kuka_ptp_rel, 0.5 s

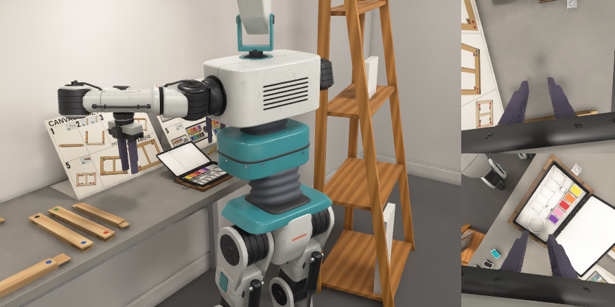R joints 78 24 -80 109 -99 98 -49, 389 -52 134, 1 1 -100, 73 68 1, 38. L joints 100 65 -110 116 -91 79 -25, 400 301 107, 0 0 -100, -97 -25 0, 38. Torso joints 401. Base. Camera -1095 903 745, 77 -53 -35, -58 -82 -4

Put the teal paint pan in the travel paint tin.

R: PTP_REL {A1 -1.33, A2 21.02, A3 1.56, A4 10.11, A5 1.32, A6 -1.87, A7 -31.25}
